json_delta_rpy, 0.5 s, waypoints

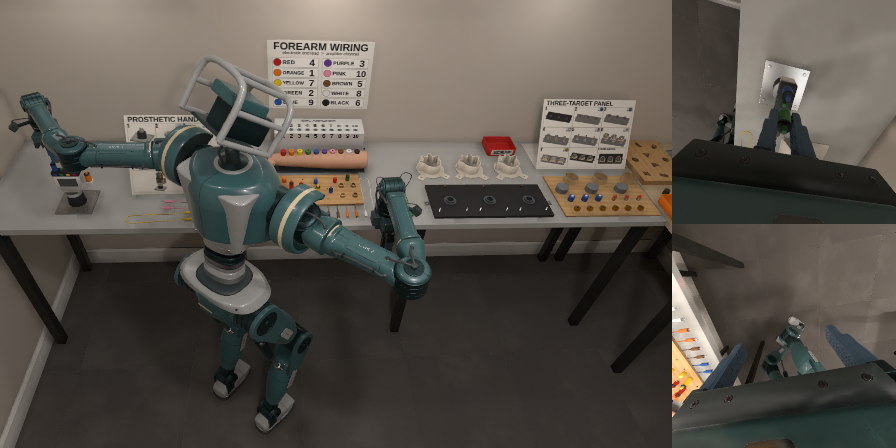R 290 -343 1022, 0 0 -100, -71 -70 0, 110. L -92 755 1019, 0 0 -100, 76 65 0, 17. Base. Camera -681 -781 2120, 60 38 -71, 58 -81 6

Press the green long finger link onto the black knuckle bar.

{"right": {"position": {"x": -0.1, "y": -0.2, "z": 0.4}, "rotation": {"roll": -0.5, "pitch": 0.1, "yaw": -0.6}}, "left": {"position": {"x": 0.6, "y": -0.1, "z": -20.3}, "grip": 0.00}, "base": {"forward": -0.1, "left": 0.2, "turn_left": 0.0}}
